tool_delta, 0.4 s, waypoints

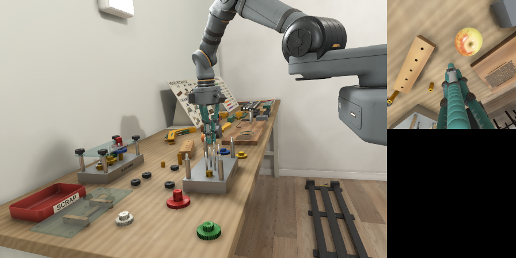R 44 228 940, 0 100 0, 31 0 95, 11. Base. Camera 1062, -2 19 98, 100 8 0

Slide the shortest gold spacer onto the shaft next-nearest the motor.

R482440445500500495489
